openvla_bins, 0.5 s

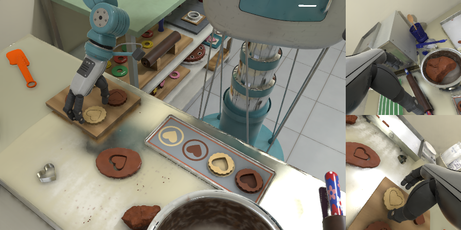R -201 -15 795, -3 67 74, -63 56 -53, 66, tips 15 6 124, 21 87 125, 4 87 125. L 217 -64 374, -3 66 75, 21 -73 65, 96, tips 15 12 123, 21 -106 124, 4 -106 125. Base. Camera 640, 3 -66 -75

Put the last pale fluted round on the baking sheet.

128 134 135 128 128 128 175 128 128 128 128 128 128 128 128 128 128 128 128 128 128 128 255 128 128 128 128 128 128 128 128 128 128 128 128
